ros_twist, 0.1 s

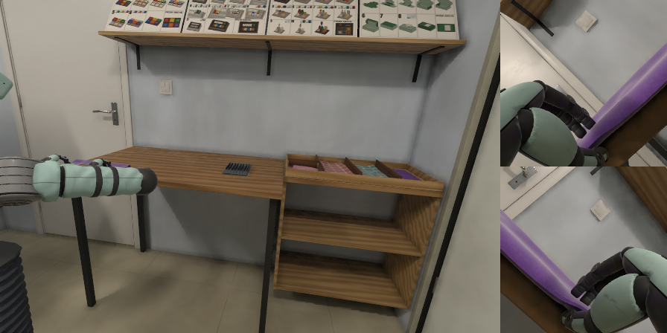R 614 -99 814, 74 0 -67, 67 -1 74, 15, tips 13 26 105, 18 54 106, 3 54 106. L 615 98 813, 74 0 -67, -67 0 -74, 21, tips 13 -22 104, 18 -55 105, 3 -56 105. Base. Camera -296 -846 1158, 95 13 -27, 15 -99 6

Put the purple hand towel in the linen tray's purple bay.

right_twist: {linear: {x: 0.007, y: 0.000, z: 0.020}, angular: {x: 0.00, y: 0.00, z: 0.00}}
right_gripper: {position: 0.000}
right_thumb: {thumb_x: 0.000, thumb_y: 0.009, thumb_z: 0.008}
right_index: {index_x: 0.000, index_y: 0.000, index_z: 0.000}
right_middle: {middle_x: 0.000, middle_y: -0.022, middle_z: 0.008}
left_twist: {linear: {x: 0.001, y: 0.000, z: 0.009}, angular: {x: 0.00, y: 0.00, z: 0.00}}
left_gripper: {position: 0.014}
left_thumb: {thumb_x: 0.000, thumb_y: -0.010, thumb_z: 0.000}
left_index: {index_x: 0.000, index_y: 0.026, index_z: -0.001}
left_middle: {middle_x: 0.000, middle_y: 0.026, middle_z: -0.001}
cmd_vel: {linear: {x: 0.000, y: 0.000}, angular: {z: 0.00}}
